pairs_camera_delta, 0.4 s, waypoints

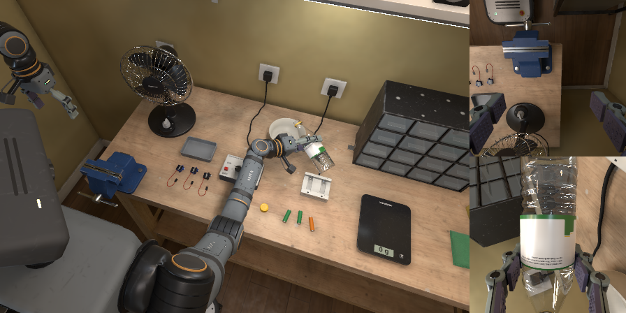R 287 -50 1075, 91 -14 39, -31 38 87, 58. L -509 -129 837, 0 57 82, -95 -27 18, 106. Camera 971, 0 -57 -82

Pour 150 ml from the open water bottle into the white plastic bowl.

R: position x=+1 y=+4 z=+4 rotation rx=-4.3 ry=+2.0 rz=-1.3 grip=-9 | L: position x=+0 y=+0 z=+0
